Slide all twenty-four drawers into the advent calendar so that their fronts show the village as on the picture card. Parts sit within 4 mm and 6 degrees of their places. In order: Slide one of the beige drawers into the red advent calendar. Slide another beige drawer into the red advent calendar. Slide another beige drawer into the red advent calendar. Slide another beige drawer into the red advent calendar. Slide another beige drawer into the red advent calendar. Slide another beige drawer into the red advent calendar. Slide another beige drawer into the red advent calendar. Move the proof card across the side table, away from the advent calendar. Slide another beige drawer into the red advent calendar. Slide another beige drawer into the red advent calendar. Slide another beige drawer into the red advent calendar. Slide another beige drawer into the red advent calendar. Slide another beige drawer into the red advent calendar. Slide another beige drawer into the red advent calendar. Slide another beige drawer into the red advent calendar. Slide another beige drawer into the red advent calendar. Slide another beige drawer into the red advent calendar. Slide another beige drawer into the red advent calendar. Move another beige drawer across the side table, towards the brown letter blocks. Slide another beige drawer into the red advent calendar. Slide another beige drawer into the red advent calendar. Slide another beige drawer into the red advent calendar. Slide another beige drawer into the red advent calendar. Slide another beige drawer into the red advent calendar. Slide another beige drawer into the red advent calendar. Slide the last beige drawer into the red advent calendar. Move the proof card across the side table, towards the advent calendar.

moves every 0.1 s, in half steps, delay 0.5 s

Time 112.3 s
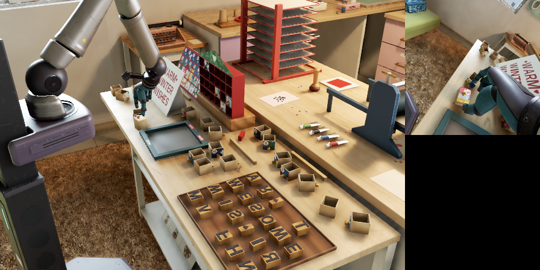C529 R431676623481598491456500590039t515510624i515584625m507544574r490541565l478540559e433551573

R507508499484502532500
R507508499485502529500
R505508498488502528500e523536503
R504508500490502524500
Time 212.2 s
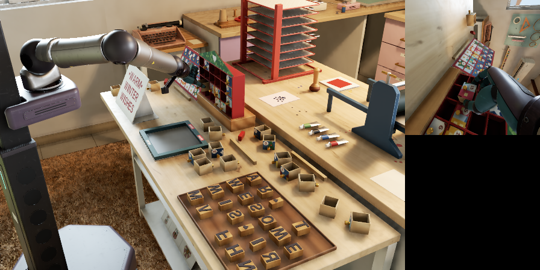C529 R491665660572561532458502591025t516518624i516572626m507545563r490543556l478542551e435594548

hold
hold
Rt499506499i500494499
Rt500501500i500501500
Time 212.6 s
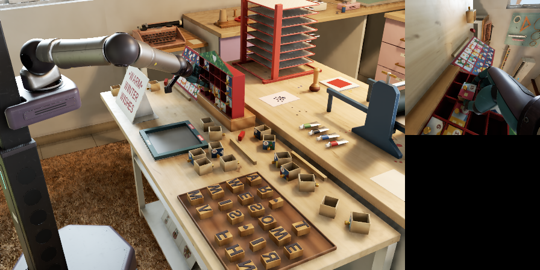C529 R494665661572561532458502591025t516518624i516572626m507545563r490543556l478542551e436595549

Rt500498500i500502500
Rt500496500i500504500
Rt499494500i500507500m500499503r500499502l500499501
Rm500499506r500497503l501497503
R498502499t500499500r500498506l500499504
Rt500501500i500501500m500500506r500499504l500499503
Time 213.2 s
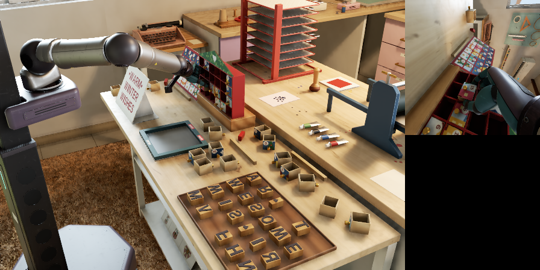C529 R494665662572561532458502591027t516517624i516574626m507545563r490543556l478542551e436595549

R493502496m500500506l500501504
R482504491r500501504l501499505
R471506485501500498500t499500500l501499504
R468506484502500496500
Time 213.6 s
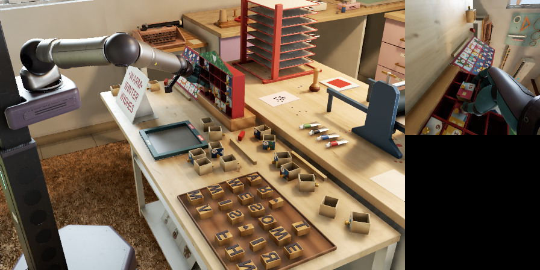C529 R494665662572561532458502591035t515512624i516580626m507544568r490540559l478540553e436595549

R473504486t500502500i500498500r500499502
R482502491t500507499i500494499m500500499r500499500l500500499
Rt500510500i499490500m500500501r500499501l500500501
R496502500t500511500i500488500
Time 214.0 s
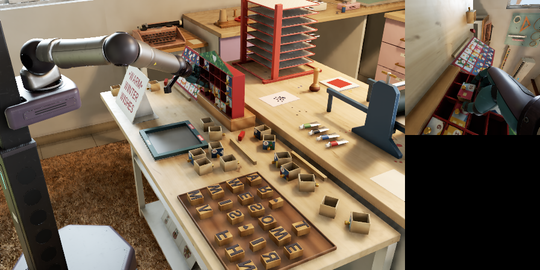C529 R491666660572561532458502591034t516513624i516581626m507543574r490541564l479539559e435594548

R503502504t500510500i500489500l500500501
R509502505t500509500i500494500
R517502506t500502500i500495500
R523502507t500502500
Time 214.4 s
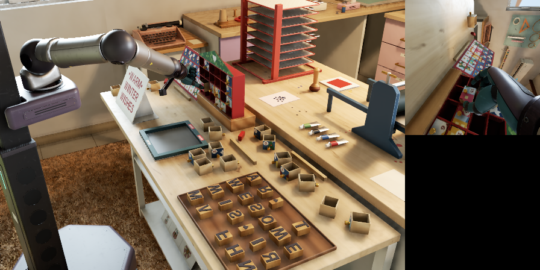C529 R488666659573560532458502591026t515519624i515575625m507544573r490540565l479539559e434592547

R524500510i500496499
R523500512t500506499i501493498m500500498r500500499l500500498
R517500511t501511498i502489497m500500497r500500497l501500497
R513500509t500501500i500500501m499500500r500500501l501500500
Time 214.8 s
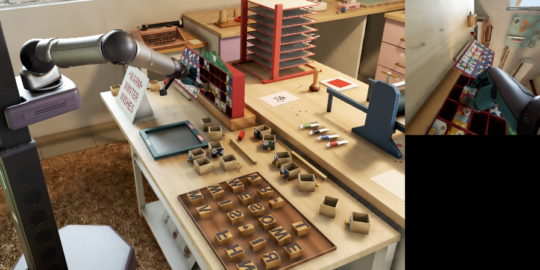C529 R490666659573560532458502591011t515529624i515565626m507543575r490540566l479539560e435593547

R508500506t500502499i500499500m499500500r500501500l501500500
Rt499495502i498507502m500500502r500500502l500500502
Rt499497501
Ri499505501
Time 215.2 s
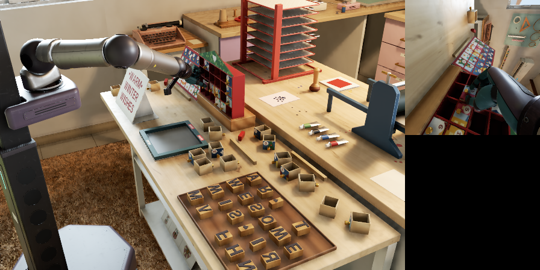C529 R494666661573560532458502591002t516533623i516558624m507544573r490540565l479539558e436597548

Rt499497500
Ri499503500
R498500499i500502500
R488496496t499499501
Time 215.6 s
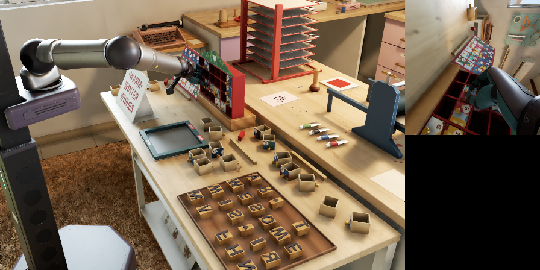C529 R495666662573560533458502591004t516533624i516560625m506543574r490540566l479539559e436597549

R478492491500502500500t499496501i499505501
R463488484500506500500i500503500
R457484478500510500500t500495500i499506500
R459480475499516502500t501496500i500504500
R468478475498524504500t501496500i500504500
R478476473498532504500t500495500i500505500
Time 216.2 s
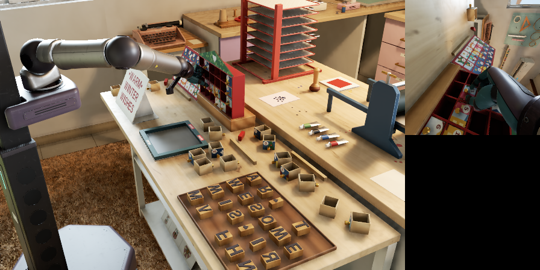C529 R494666662573560532458502591008t515530624i515563625m507544574r490540566l479539560e436595549

R488472476498538504500
R496470473500542504500t500494500i500506500
R503470472500544504500
R506474470499546506500t500495500i500504500
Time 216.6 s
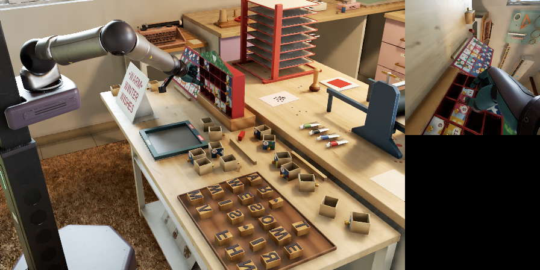C529 R488663658575560528464502593016t515525625i515569626m507544574r490540566l479539560e433578553

R506476470499546506500t500496500i500503500e441420585
R509480469500548504500i500503500
R510484467500548504500t500497500i500503500
R512488468500546504500
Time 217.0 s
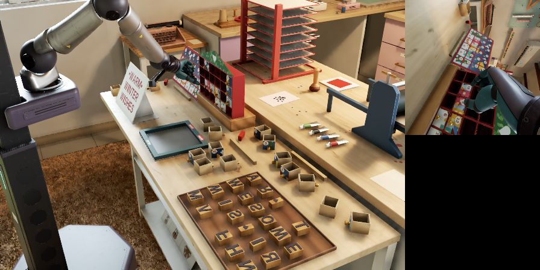C529 R486658653577563511485501599024t515520625i515574626m507544574r490540566l479539560e426558569

R511490470502546505500t500497500i500503500
R511494470502546505500i500502500
R513498471502546505500i500502500
R513506471502546505500e468484558
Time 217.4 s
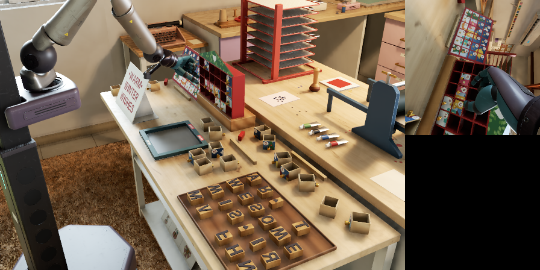C529 R487655647575565490512501599030t515516625i515578625m507544574r490540566l479539560e419548583

R513512471504546506500t500499500i500501500
R514520469504548505500
R514526469504548505500t500499500i500501500
R514530469503546504500
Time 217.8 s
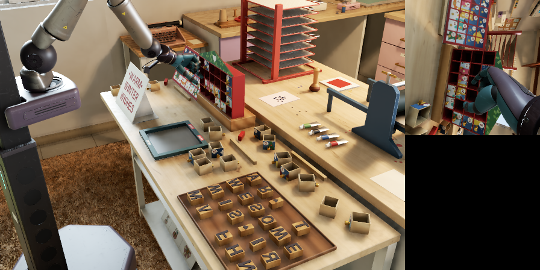C529 R489653641568568472538501593035t515513625i515581625m507544574r490540566l479539560e414544595

R514534469503546504500
R512538468503544504500
R513540471505542503500
R509544473504540502500
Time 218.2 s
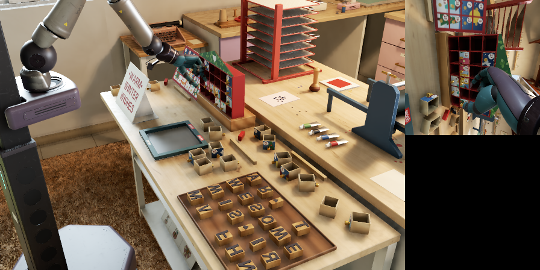C529 R491655636555571456562500579036t515512625i515582625m507544574r490540566l479539560e413545604

R508546475504536502500
R507546477504534502500e522528509
R507546477504530502500
R507546477504526500500
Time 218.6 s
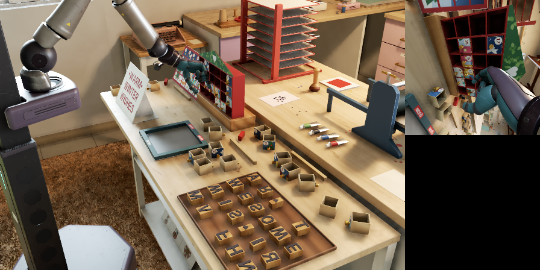C529 R493661630540573445580501560036t515512625i515582625m507544574r490540566l479539560e415549610

R504548479503522499500
R504546484503516499500
R503546490500510500500
R501542494
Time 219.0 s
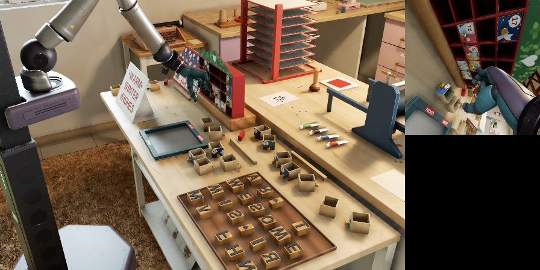C529 R495668626527575440591500541036t515512625i515582625m507544574r490540566l479539560e420556613

R499536497500502500500
R498522499
R498512499
hold
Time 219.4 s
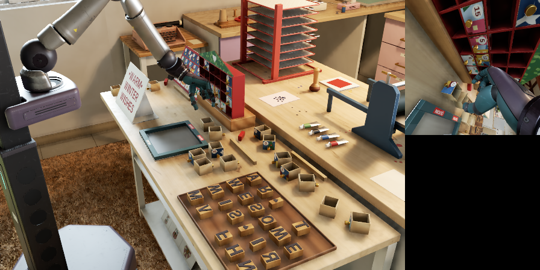C529 R495676623520576438595500530036t515512625i515582625m507544574r490540566l479539560e424562615

hold
hold
hold
R499502497
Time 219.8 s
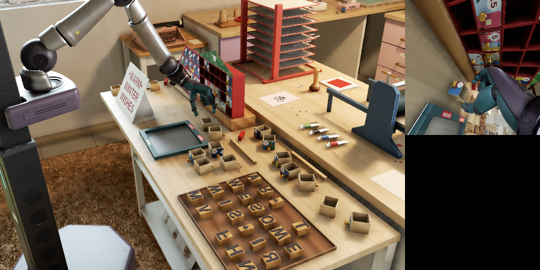C529 R495681623518576438596500528036t515512625i515582625m507544574r490540566l479539560e426566616

R501502498
hold
hold
R499502497
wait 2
R499514497
R500526496
R499536497502500501500
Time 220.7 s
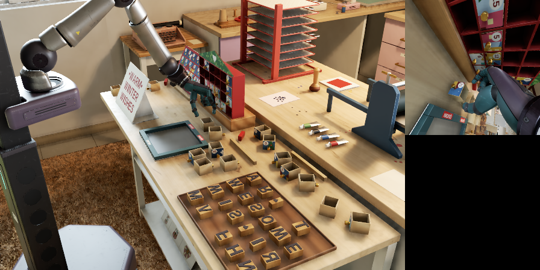C529 R496681623519576438596500529036t515512625i515582625m507544574r490540566l479539560e426566616

R499538497
R498534499
R498528499
R498516499501500498500
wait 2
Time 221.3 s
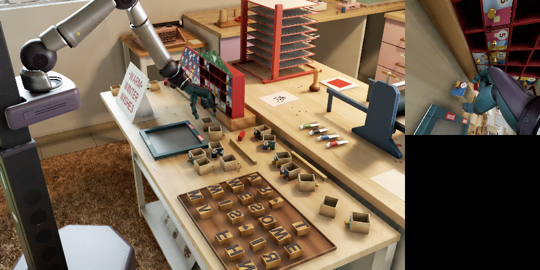C529 R496685623518576438596500529036t515512625i515582625m507544574r490540566l479539560e428569617

hold
Rt500504500i500495500
hold
Ri500495500
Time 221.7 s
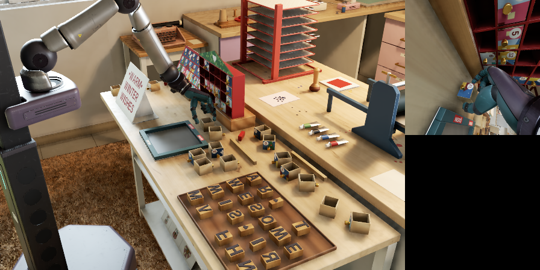C529 R496689623518577438596500529036t515512625i515582625m507544574r490540566l479539560e429572618

Rt500504500i500495500
Rt500504500i500495500
Rt500504500i500495500
Rt500505500i500495500
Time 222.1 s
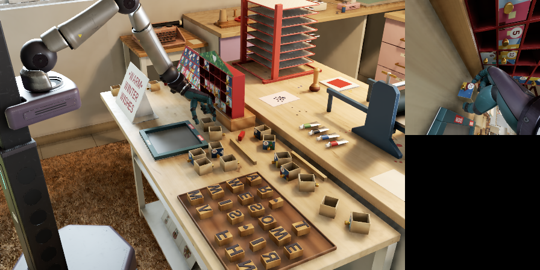C529 R496689623519577438596500529032t515514625i515579626m507544574r490540566l479539560e429572618

Rt500504499i500496499
Rt501508498i501492498m500500498r500500498l500500498
Rt501512497i501488497m500500497r500500497
Rt501512498l501500497
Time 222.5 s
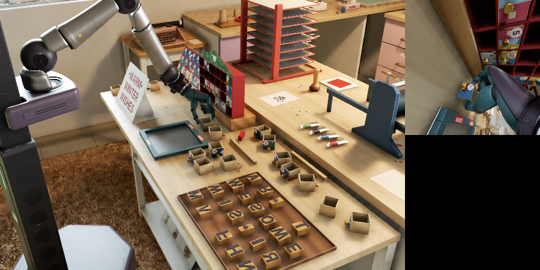C529 R496689623519577438596500529026t515517625i515574626m507543574r490540566l479539560e429572618

Rm500500497r500500497l501501497
Rm500500497r500500497
Rm500500497l500500498
Rm500500497r500500497l500500498
hold
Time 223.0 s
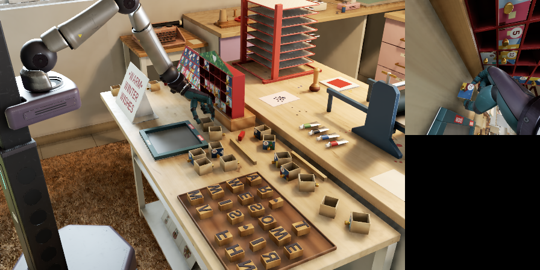C529 R496689623519577438596500529025t515519624i515573625m507544572r490540564l479539558e429572618

Ri502489498m500500497r500501497l500501498
R498494499
R498482499m500500497r500501498l500501498
R500466500
R501454498
R500438500500496500500m500501498r500501499l500501499
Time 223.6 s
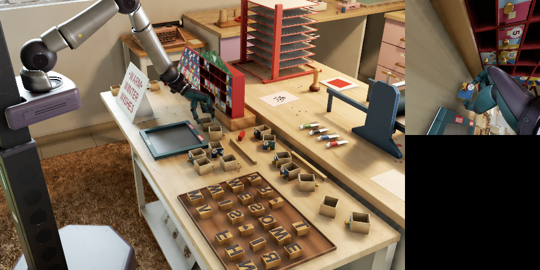C529 R496689623519577438596500529025t515519624i515573625m507544567r490540559l479540554e429572618

R497426501500492500500
R493418501500484500500
R489420499500474500500r499501499
R487432500500464500500
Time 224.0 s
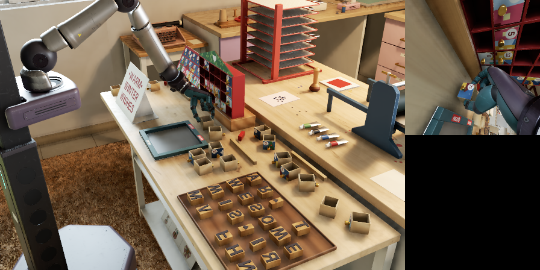C529 R496686623519577439596500529025t515519624i515573625m507544564r490541557l479541552e427568617

R487446503498458499500e457434451
R487460503498454499500
R487472503500454500500
R486480502500452500500
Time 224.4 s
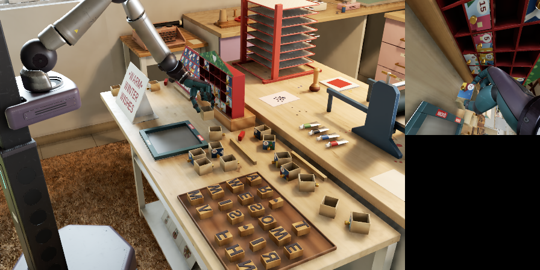C529 R496673623522577440594500534025t515519624i515573625m507545563r490542557l478542551e421557613

R484488501500452500500
R484490501500452500500
R487492500500452500500
R487490503500452500500e495484408
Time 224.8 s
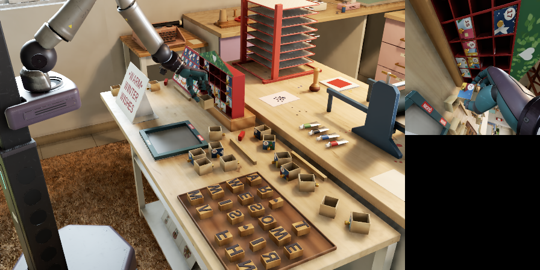C529 R494664624537576446583500556025t515519624i515573625m507545562r490542556l478542551e417549605

R486492502500452500500
R486492502500452500500
R486494502500450500500
R486494502500450500500
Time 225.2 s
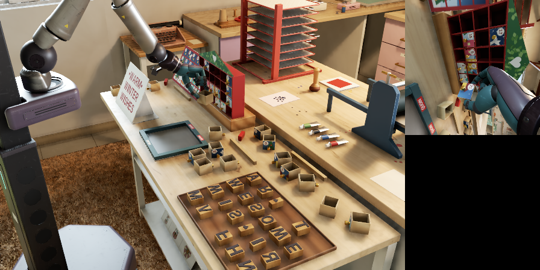C529 R492661625550576458564500577025t515519624i515573625m507545562r490542556l478542551e416546594

R487494503501450498500
R489492504501452498500
R492492503501452498500
R492492503501452498500
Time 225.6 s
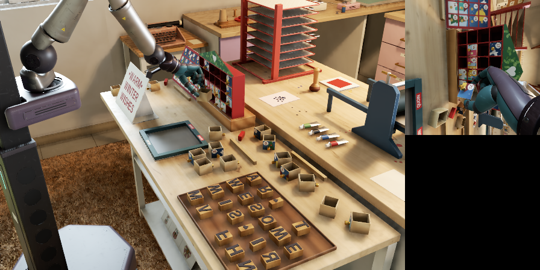C529 R491659626560576474540500592025t515519624i515573625m507545562r490542556l478542551e417547577

R494492504501454498500
R496490503501456498500
R500490504503458499500
R503492504503462499500
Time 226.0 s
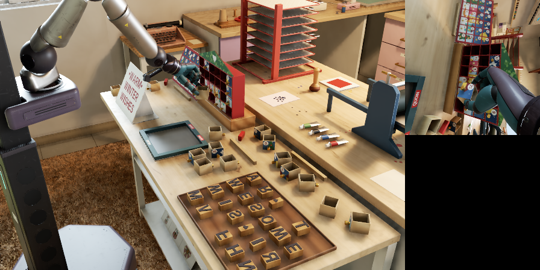C529 R489658628565575492512500599025t515519624i515573625m507545562r490542556l478542551e418554557

R504494505503464499500
R507510508500468500500
R517514515500472500500e521566490
R525520522500480500500
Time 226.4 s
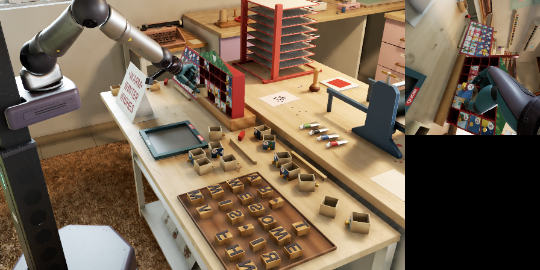C529 R487657629566575509485501599025t515519624i515573625m507545562r490542556l478542551e419571536

R532520525500486500500
R534522522
R531520518
R523520512
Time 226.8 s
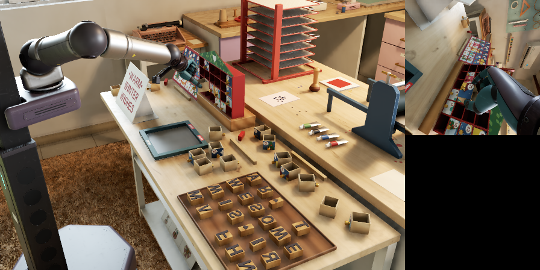C529 R489653631563574523466500594025t515519624i515573625m507545562r490542556l478542551e419586528

R510512507
hold
hold
hold
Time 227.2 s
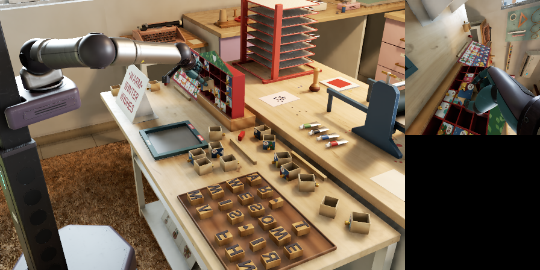C529 R495653635561575528458500591025t515519624i515573625m507545562r490542556l478542551e424591531

hold
hold
R497500501
hold
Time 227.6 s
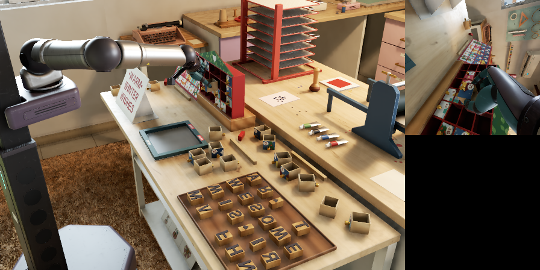C529 R497655636561575528458500591025t515519624i515573625m507545562r490542556l478542551e425593533

hold
R502494501502502501500
R506490501504504500500
R506490501
R503496499503504499500
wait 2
R497500501
hold
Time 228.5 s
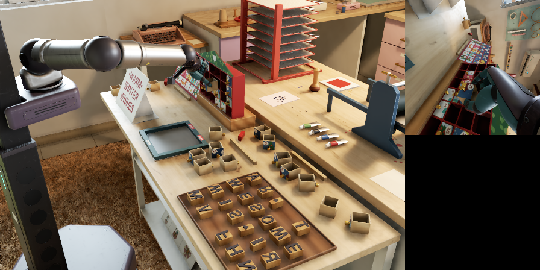C529 R498654636561574528459499591025t515519624i515573625m507545562r490542556l478542551e425593533

R497502501
R499504502497500501500
hold
hold
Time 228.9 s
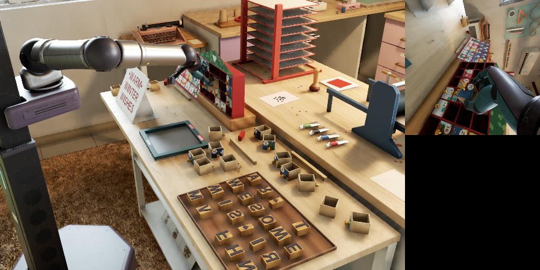C529 R498654636561574528461498592025t515519624i515573625m507545562r490542556l478542551e425593532

R497502501
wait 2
R498502499500502500500
hold
R500502500
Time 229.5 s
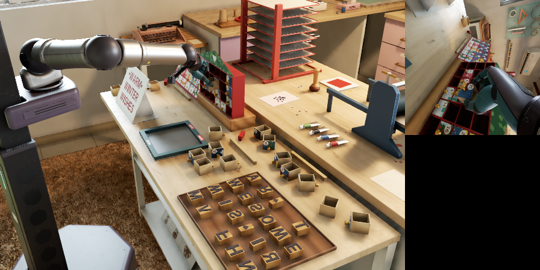C529 R498654636561575527461499592025t515519624i515573625m507545562r490542556l478542551e426592533

R502500501
R507500504
R512500504
R513500505
R515498505
R515500505
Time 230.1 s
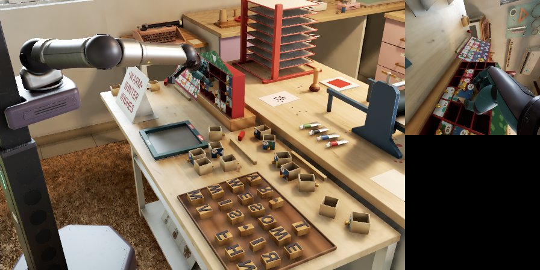C529 R499654636561575526461499592025t515519624i515573625m507545562r490542556l478542551e426592534

R515500505
R515502505
R513502505
R510502503
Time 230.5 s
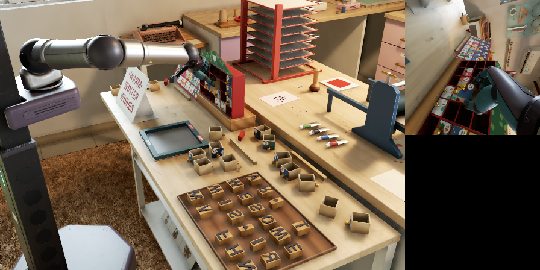C529 R501654637561575526461499592025t515519624i515573625m507545562r490542556l478542551e427592535

hold
hold
hold
Rt500507499i501491499
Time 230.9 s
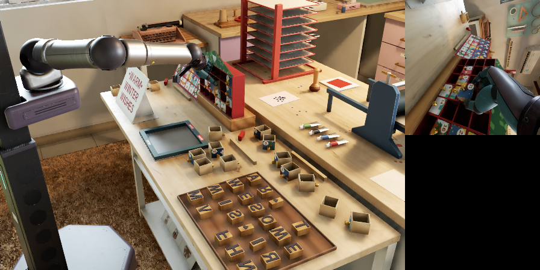C529 R504654638561575526461499592024t515520624i515573625m507545562r490542556l478542551e429594537

Rt500502500i500497500
Rt500499500i500501500
Rt500497500i500503500
Rt500495500i500504500
Rt500494500i500505500m500499505r500500503l501498502
R497500501t500496500m500498507r500499504l500499503
Ri500502500m500499509r500498507l501498506
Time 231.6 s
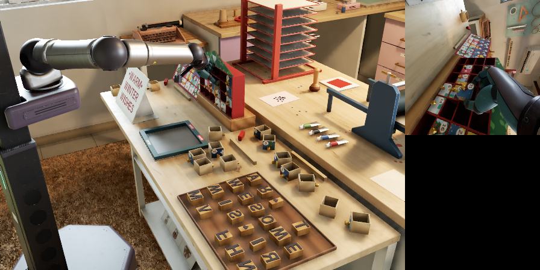C529 R504654638561575526461499592026t515519624i515575625m507545562r490542556l478542551e429594537

R496500500501500498500l500499505
R485504495505500489500m500501505r500500504l500499502
R471506490510500480500r500500502l500500502
R464508486514500473500r500500502
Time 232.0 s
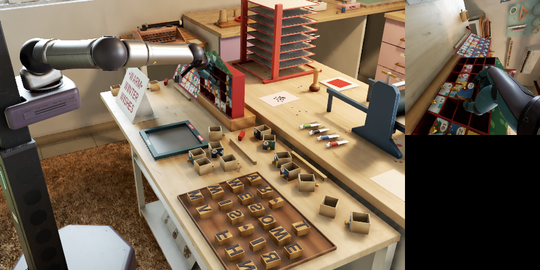C529 R505654638561575526462499592033t515514624i515580625m507543566r490542558l478541553e429594537

R464508486515500471500t500503500i499496500r500499502l501500503
R475506492511500479500t501505500i500496500r500500501l501500501
R486504497506500488500t500504500i500496500r500500501l500500501
Rt500511500i500488500
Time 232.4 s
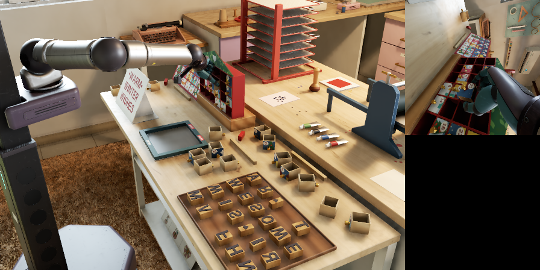C529 R503655638564571528461499592034t515513624i515581625m507544574r490541564l478539557e427595534

R502506501t500511500i500488500
R506506505t500511500i500488500
R512522506t500503500
R520522513t500503500
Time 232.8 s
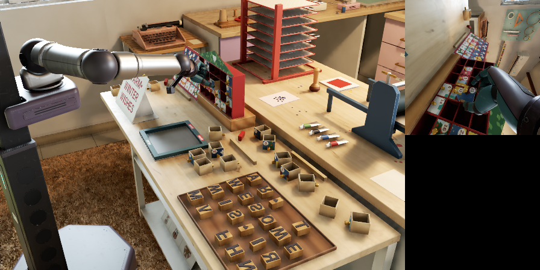C529 R499654636573561532461498592029t515517624i515577625m507544574r490540566l479539559e423600527

R525522513t500501499i500497499
R523520512t500506498i501493498m500500499r500500499l501500499
R521520511t501510497i502489497m500500497r500500497l501500497
R513512509t501510498i502490497
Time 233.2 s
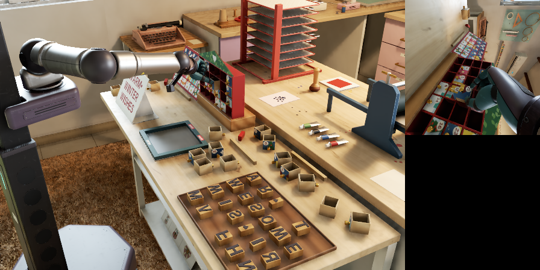C529 R500652637574560532461498592011t515528624i515564626m507544574r490540566l478539559e423600528

R511498505i501494498m500500497r500500497
Rm500500497r500500497l500500498
R501500503t499492502i498511503m499500502r500500502l500500502
Rm499500502r500501503l500499502
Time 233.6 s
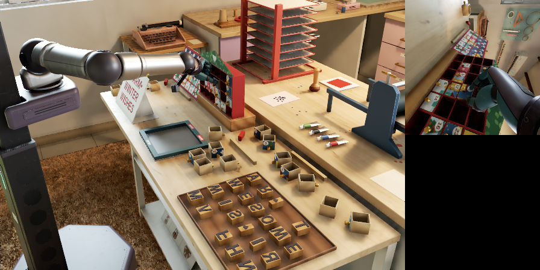C529 R504655639573560532461498592003t515533623i516557624m507544573r490540565l479539558e426603531

Rt498490503l500500504
Rt499493502i499507502m500500502r500500502l500500502
Rt499496502i499506502
Ri498506502
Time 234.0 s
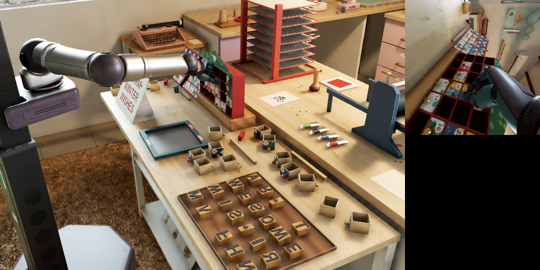C529 R506655640573560532461498592000t516538622i517553623m507544570r490540562l479539556e427604532

Rt498500500
R502522501i498507501
R495520497
R482516491t499499499i498508501
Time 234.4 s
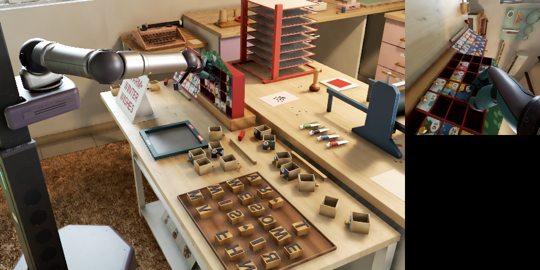C529 R506652640573560532461498592008t516529625i516560625m506544573r490540566l479539560e427602532

R468510484499502502500t500497500i499510501
R455508475497502505500t501499500i500502500
R451508464495504511500t501494500i501504499
R454494459493506519500t500499500i500498499
R460502451489508526500t500492500i500506500
